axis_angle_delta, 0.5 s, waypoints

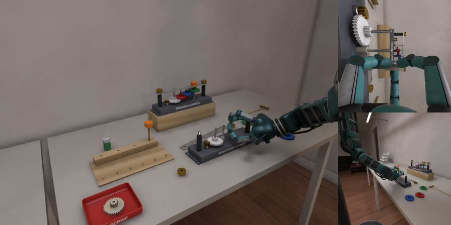R 411 42 900, 87 48 0, 24 -44 86, 13, tips 0 -14 135, 12 7 135, -15 9 136. Base. Camera -151 546 1257, 83 -39 -40, -44 -90 -3

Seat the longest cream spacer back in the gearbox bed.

gripper: 2.5; thumb: 0.0 -0.6 0.1; index: 0.7 0.3 0.1; middle: -0.2 0.1 0.0
base: 0.0 0.0 0.0
